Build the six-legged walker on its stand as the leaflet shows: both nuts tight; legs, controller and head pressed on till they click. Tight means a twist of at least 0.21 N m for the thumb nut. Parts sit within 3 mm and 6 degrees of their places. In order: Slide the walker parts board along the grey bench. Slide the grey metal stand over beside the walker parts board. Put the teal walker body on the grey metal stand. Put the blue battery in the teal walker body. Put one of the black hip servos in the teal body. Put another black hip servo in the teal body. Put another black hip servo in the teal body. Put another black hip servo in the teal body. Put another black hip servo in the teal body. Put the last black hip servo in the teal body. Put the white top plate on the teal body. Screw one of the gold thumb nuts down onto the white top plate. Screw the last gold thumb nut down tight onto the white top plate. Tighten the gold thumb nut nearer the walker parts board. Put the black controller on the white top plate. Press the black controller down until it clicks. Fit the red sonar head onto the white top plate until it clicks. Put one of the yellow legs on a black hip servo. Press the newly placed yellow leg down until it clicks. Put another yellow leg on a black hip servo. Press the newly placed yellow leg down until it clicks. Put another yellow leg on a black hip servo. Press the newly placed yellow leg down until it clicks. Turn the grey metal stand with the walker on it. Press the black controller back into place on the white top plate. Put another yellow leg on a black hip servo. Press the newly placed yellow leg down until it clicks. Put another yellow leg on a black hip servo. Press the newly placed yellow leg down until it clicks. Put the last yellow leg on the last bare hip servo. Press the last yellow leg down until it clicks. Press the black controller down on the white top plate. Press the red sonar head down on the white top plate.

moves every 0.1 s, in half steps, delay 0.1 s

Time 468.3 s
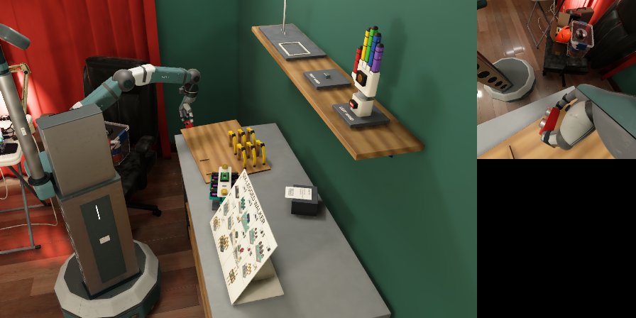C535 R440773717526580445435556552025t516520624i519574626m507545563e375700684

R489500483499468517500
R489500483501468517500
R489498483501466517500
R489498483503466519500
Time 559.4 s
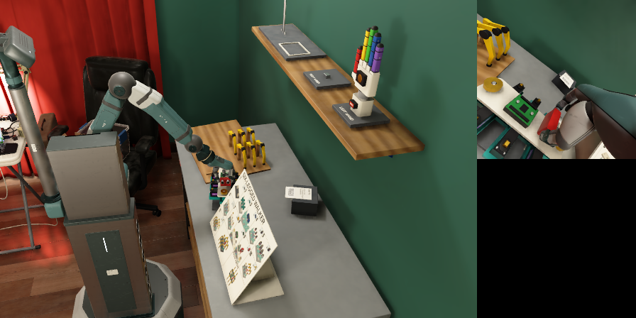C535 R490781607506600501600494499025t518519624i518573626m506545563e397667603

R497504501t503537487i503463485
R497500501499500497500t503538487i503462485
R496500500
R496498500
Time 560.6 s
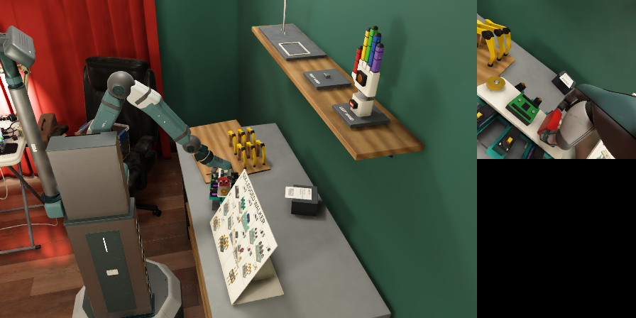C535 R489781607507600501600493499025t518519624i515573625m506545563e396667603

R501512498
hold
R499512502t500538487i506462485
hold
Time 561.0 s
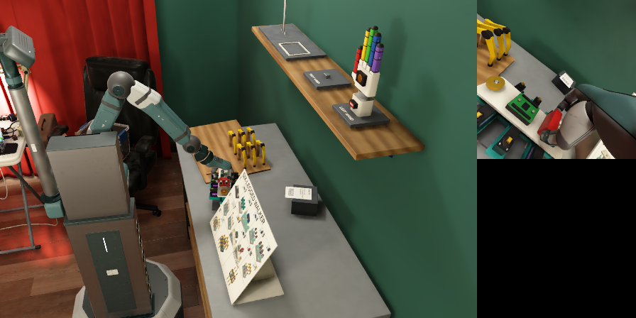C535 R489782607507600501600493499025t518519624i515573625m506545563e396667603

hold
hold
R501510498
R503510499
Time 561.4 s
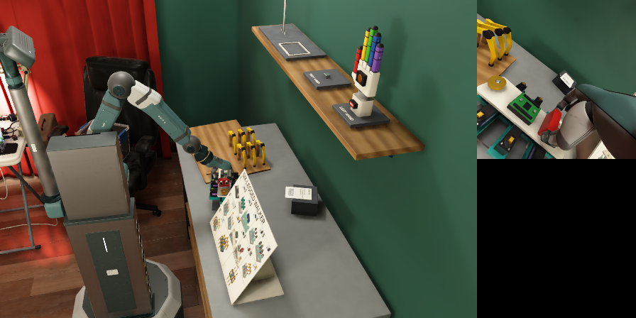C535 R489782608507600501600493499025t516519624i517573625m506545563e396667603

hold
hold
R501510498
R499510497
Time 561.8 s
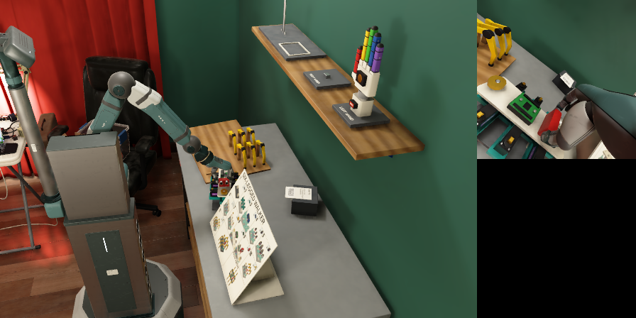C535 R489782608507600501600493499025t516519624i517573625m506545563e397667603

hold
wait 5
R501510498
hold
hold
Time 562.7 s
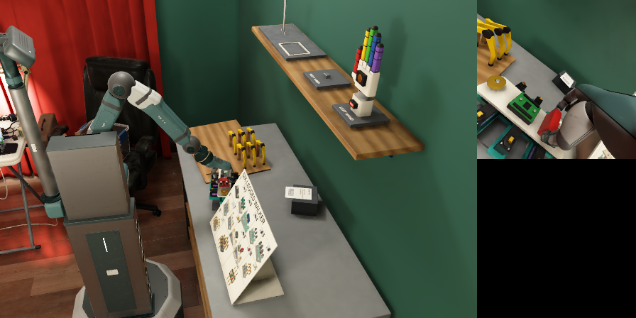C535 R489782607507600501600493499025t516519624i517573625m506545563e397667603

R502510501
Rt503538486
R500512500
R500514500
R500516500
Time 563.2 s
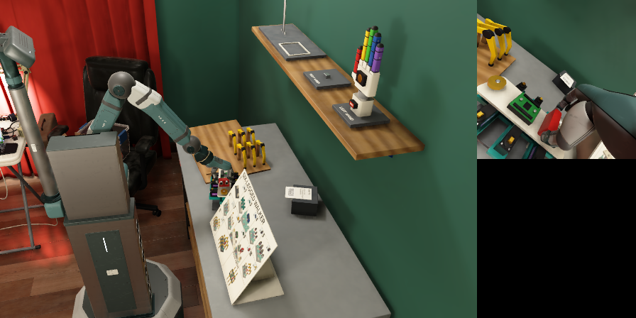C535 R489782608507600501600493499025t516519624i517573625m506545563e397667603

R500518500
R500520500
R500522500
R500520500
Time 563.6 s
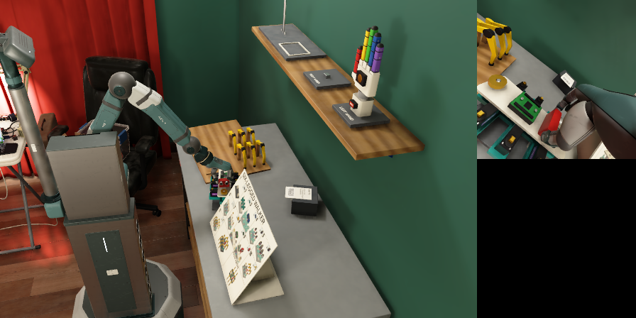C535 R489783608508600501600492499025t516519624i517573625m506545563e398668603

R501522498
R500524500
R500526500
hold
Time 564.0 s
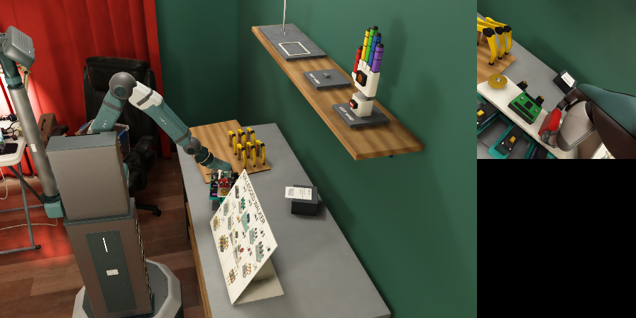C535 R489784608507600501600493499025t516520624i517573625m506545563e398668603

hold
hold
R500518500
R498512499
R498508499
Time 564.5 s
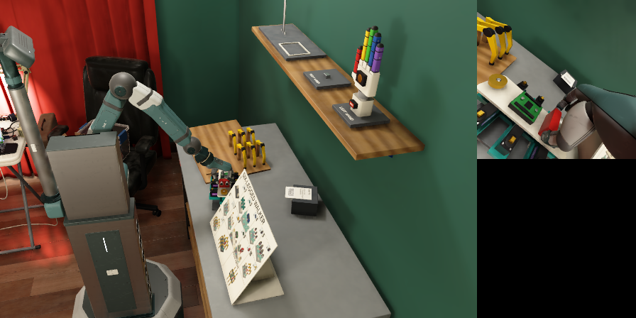C535 R489784608507600501600493499025t516520623i517573625m506545563e398668603

R500504500
R500502500
R500500500
R500498500499500497500
hold
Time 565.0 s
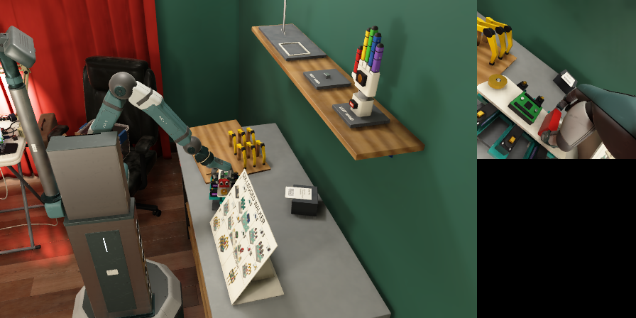C535 R489783608506600501600494499025t516519624i517573626m506545563e397668603

hold
R500496500
R500494500
hold
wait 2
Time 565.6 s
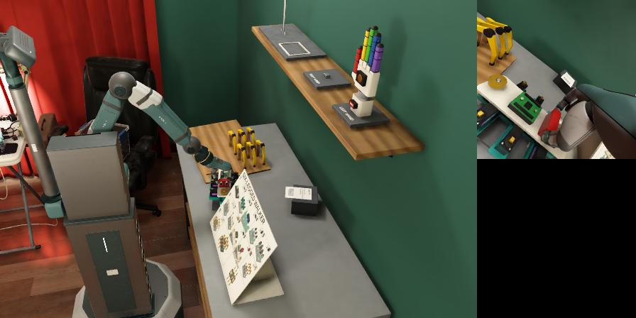C535 R489783608507600501600493499025t516519624i517573626m506545563e397667603

Rt501521496i501480495
Rt500501500i500499500
Rt500498500i500502500
R498496499500500500500t500497500i500504500
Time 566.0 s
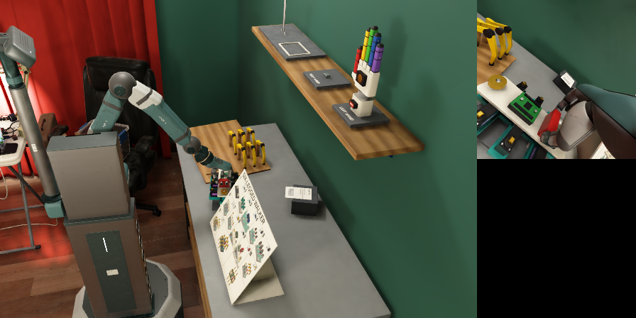C535 R489783608507600501600493499028t516517624i516574626m506545563e397667603

R498498499t500493500i500507500m500499503
Ri499507500m500499506
Rt499497500i499503500
Rt499501500m500500506
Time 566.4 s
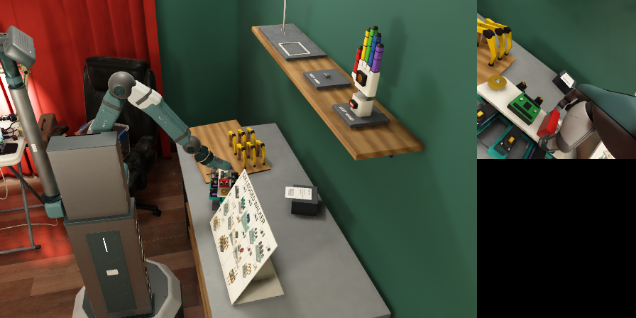C535 R489782608507600501600493499037t516511624i516582626m506544567e397667603

R500490500m500500505
R500472500m500499505
R500456500t500511500i500490499
R499448502t501509500i501491499m500500501
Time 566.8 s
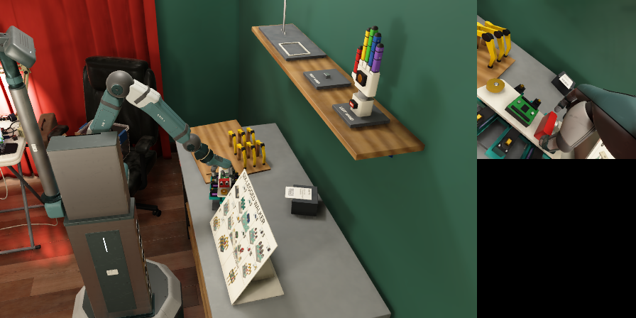C535 R489779608507600501600493499034t515513624i515581626m506544573e395666603

R503450512500498500500t500503500i500496500m500500501
R513458530500494500500t500503500i500497500
R525474555501490503500i500497500
R538494581501486503500t501518496i502482496m500500498
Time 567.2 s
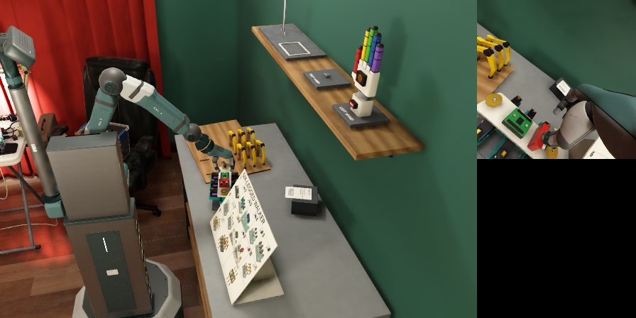C535 R491769612507600501600493502023t515520624i516573625m506543574e389664604

R547508596502482501500t500502500i500499500m500501500
R546510602502482501500t501510498i501491498m500500499
R545510604502484501500t499493502i498508502m500500501
R545510604502486501500
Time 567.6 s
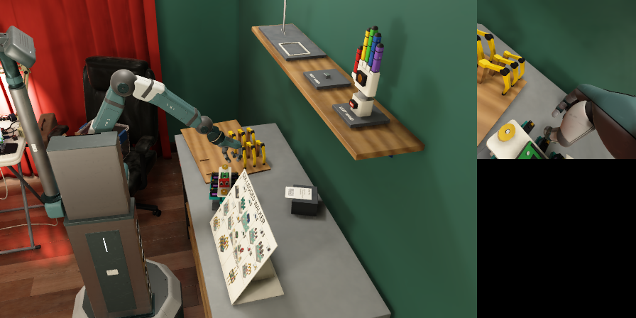C535 R500770631505600503599495514009t516530623i517564624m506544573e397667609

R545510604502486501500
R545510604502486501500
R545510604502488501500
R545510604502488501500
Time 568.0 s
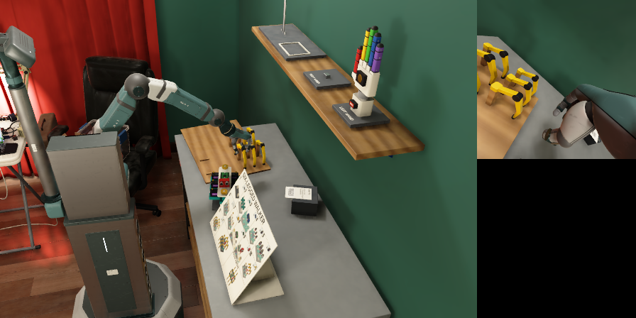C535 R510772653503600504597496525019t515523625i515571626m506543574e407675617

R545510604502488501500
R545510604502490501500
R545510604502490501500
R546510602502490501500
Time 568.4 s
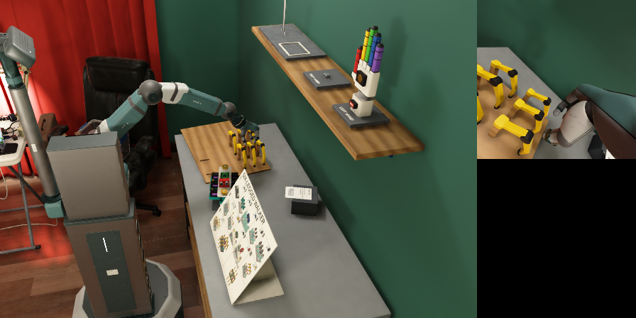C535 R520774675501600505595498533019t515523625i515571626m506543574e417686627

R543508594502492501500
R539508584503494499500
R527514561503496499500
R513526534
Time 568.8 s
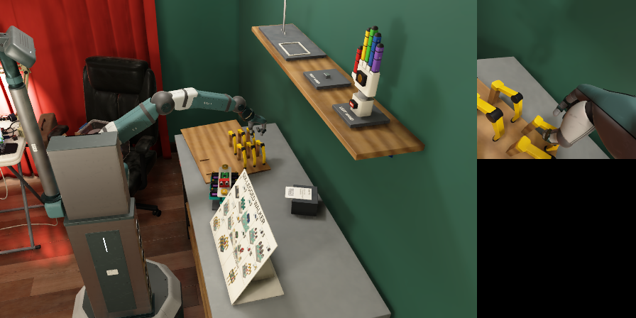C535 R528776693499600506592499538019t515523625i515571626m506543574e426703636

R505524513
R501512503
hold
hold
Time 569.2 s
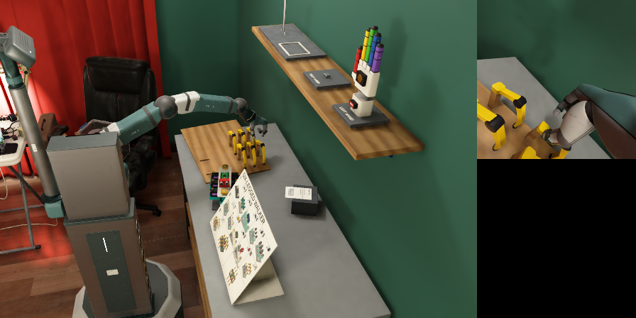C535 R530780696499600506592498538019t515523625i515571626m506543574e428709639

hold
hold
R498512499502502501500
R499524497502504501500
R499530497
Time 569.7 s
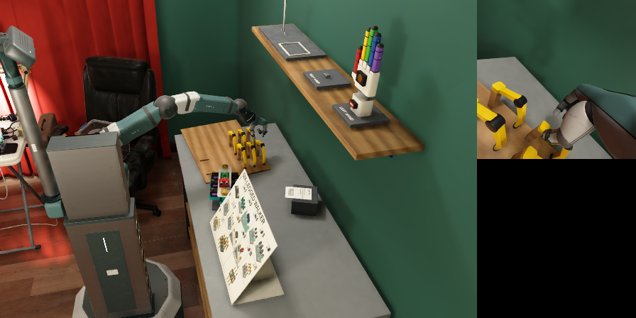C535 R529781696499600507593498537019t515523625i515571626m506543574e428709639

R501530498502502501500
R500528500
R500522500
R500512500
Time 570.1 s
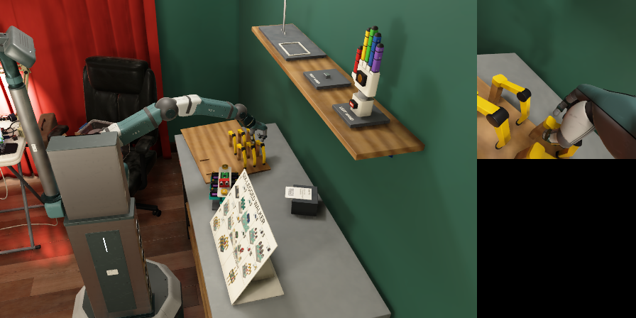C535 R529788696499600508593498536019t515523625i515571626m506543574e429711639

hold
hold
R498500499t500507500i500494500
hold
R500500500t500506500i500494500
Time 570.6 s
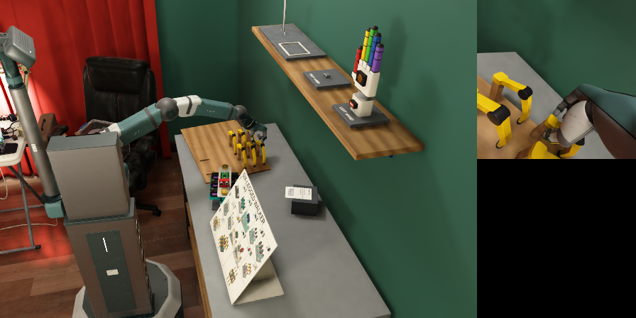C535 R529789696499600508593498536015t515526625i515568626m506543574e429712639

Rt500505500i500494500
Rt500505500i500494500
Rt500500499i501493500
Rt500502499i500497499
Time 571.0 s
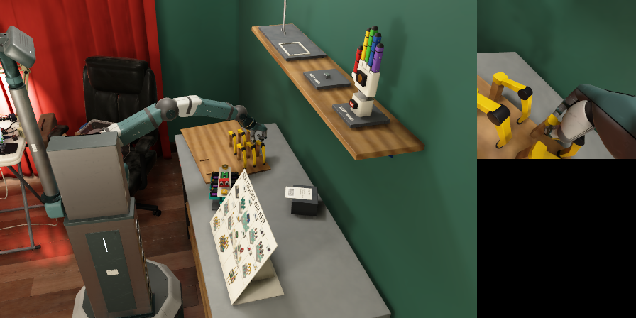C535 R529789696499600508593498536008t515531625i515563626m506543574e429712639

Rm500500499
Ri500499499
hold
hold
R500490500
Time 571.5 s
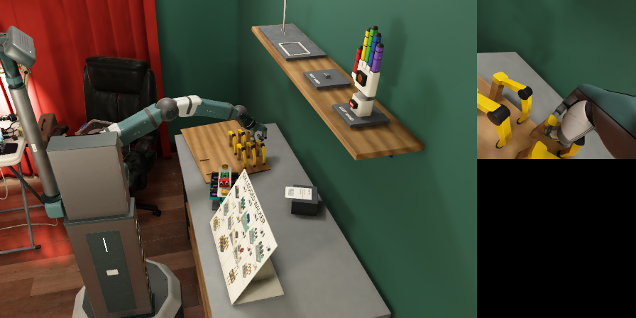C535 R529789696499600508593498536008t515530625i515562626m506544573e429712639

R500482500
R500476500
R500476500
R500478500
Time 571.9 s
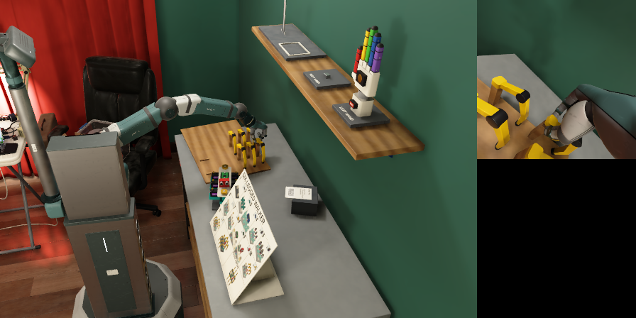C535 R529785696499600508593498536008t515530625i515562626m506544573e428711639

R500480500
R500486500
hold
hold
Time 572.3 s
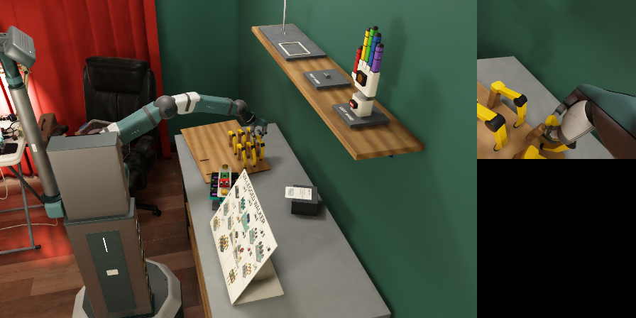C535 R529782696499600508593498536008t515530625i515562626m506544573e428709639

hold
Rt501510498i501492498m500500499
R500498500t502520494i503482494m500500497
R500482500t503530488i505473487
R500462500t504531487i506471486m500500497
R498442499t504531487i505470486m500500497
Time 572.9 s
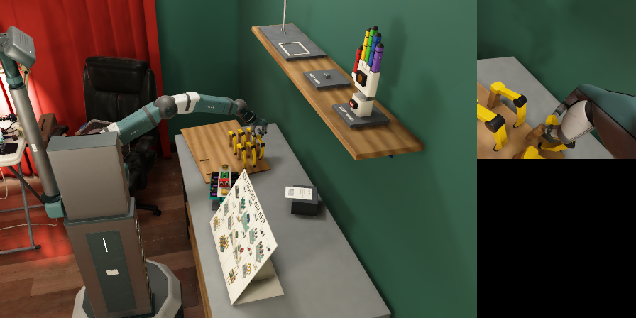C535 R530780696499600508593498536005t515532624i516561626m506544571e428709639

R498428499m500500497
R500418500m500500497
R499414502m500500497
R492414512496494498500
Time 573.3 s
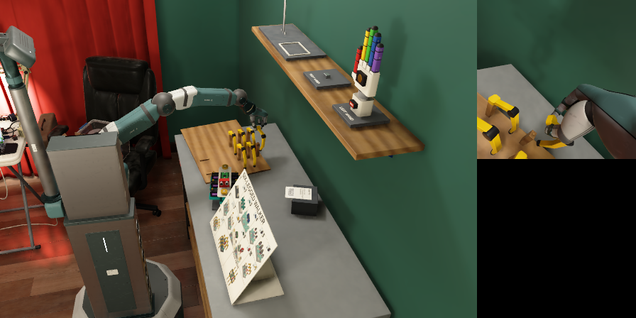C535 R529766696499600508593498536005t514532624i517560626m506544568e426705638

R482420525494486495500t505531487m500500497
R470446541491478491500
R462474555490472489500
R459494561488468488500t506531487m500501498
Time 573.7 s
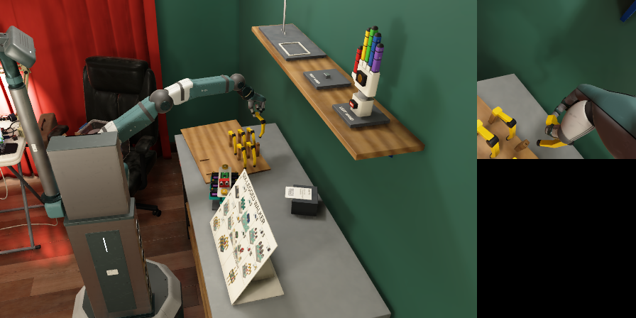C535 R526750701502600504589496545005t514532624i517560626m506544564e423702639

R459498561489468486500
R458500560489470486500
R458500560489470486500
R457500562489468486500
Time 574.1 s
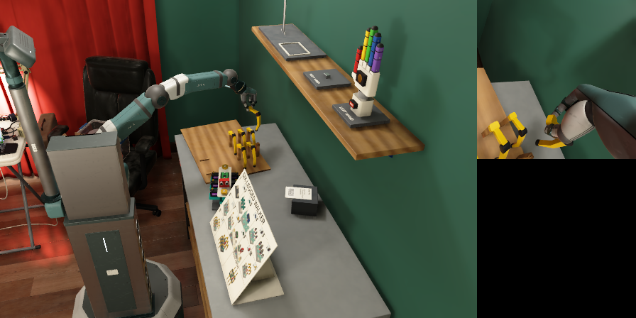C535 R518749713512599497576493565006t515532624i517560626m506545562e419699644

R455500561489468486500
R456500559489470486500
R458500560490470484500
R457502562490470484500
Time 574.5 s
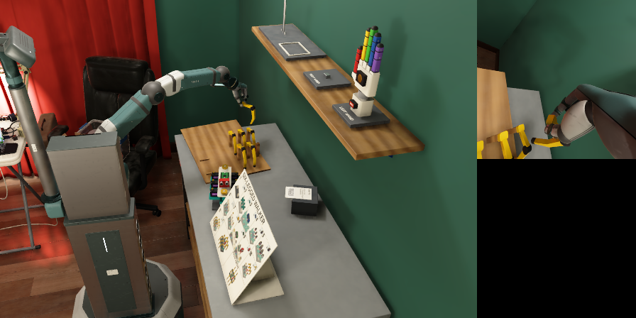C535 R509749725523597493558492581006t515532624i517560626m506545562e414697648

R455502561490470484500
R456502559490470484500
R456502559490470482500
R455502561492470483500t506531487
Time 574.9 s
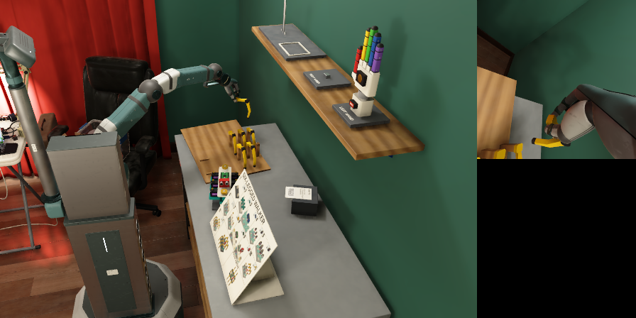C535 R501749738537593492537494593006t515532624i517560626m506545562e410698653

R456500559492472483500
R462500551491474485500
R467500544493478486500
R474500532496484489500
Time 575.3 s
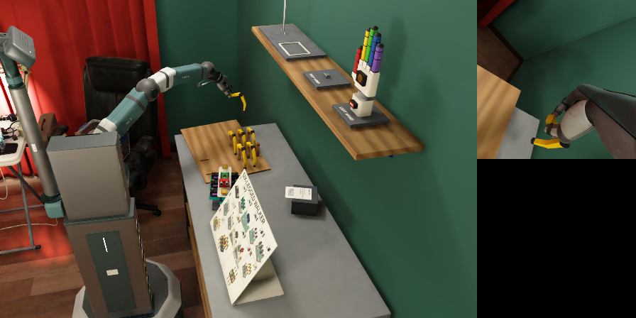C535 R492749750549587495516497599006t517532624i517560626m506545562e406699658

R480500524496488494500
R490500513499494497500
hold
hold
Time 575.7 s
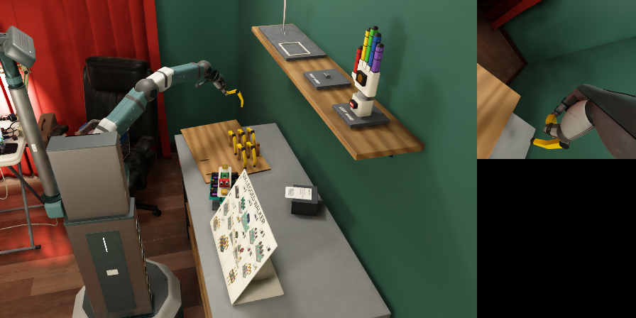C535 R489749755555584497507499600006t517532624i517560626m506545562e405700660

hold
hold
B498500500
B493500501
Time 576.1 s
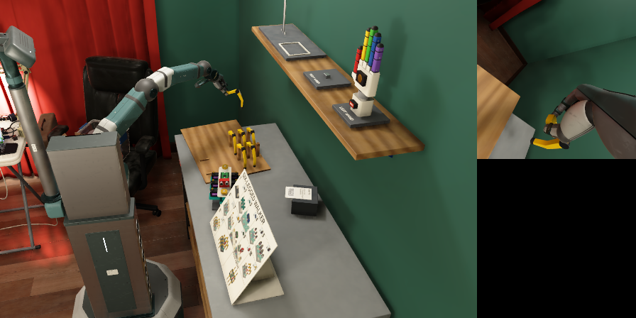C535 R488749756555584497507499600006t517532624i517560626m506545562e405700660

B486500502
R502498496500500500500 B478500503
B470500505
B463500506
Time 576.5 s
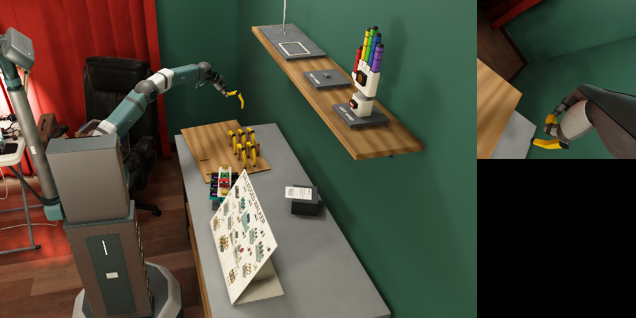C535 R489749750555584497507499600006t517532624i517560626m506545562e406700654

B456500507
B450499507
B445499507
B440499506
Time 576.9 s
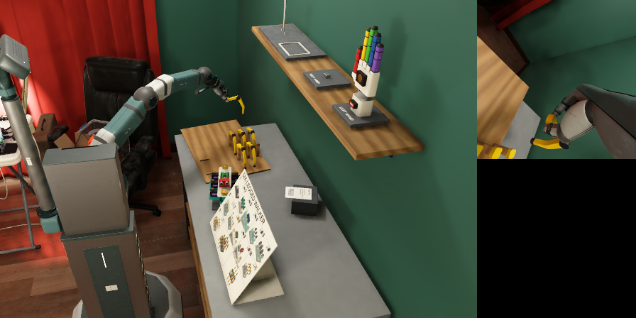C535 R490749735555584498505499600006t517532624i517560626m506545562e408700637

R500500500 B436500505
B432499506
B430499508
B428499507
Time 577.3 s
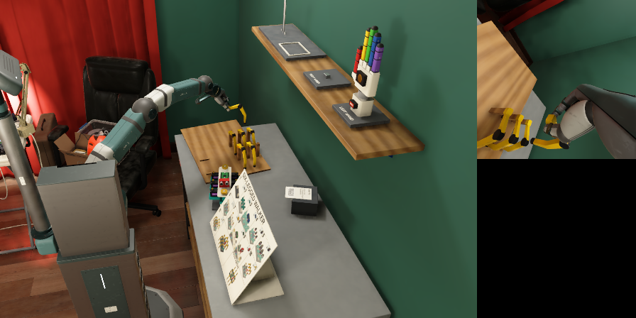C535 R492749710555584499503499600006t517532624i517560626m506545562e412700611

B427500506
B428500507
B429499508
B430499508
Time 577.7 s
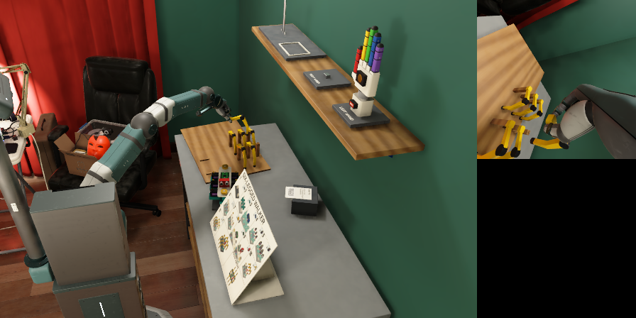C535 R495749682554584500501499600006t517532624i517560626m506545562e417700582

B432500506
B436500505
B441500507
B445500507
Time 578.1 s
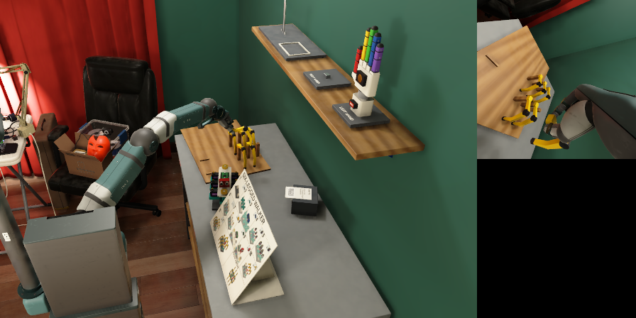C535 R498749656554584502499499600006t517532625i517560626m506545562e422700554

B451500505
B457500505
Rt502531487 B464500504
B470500504
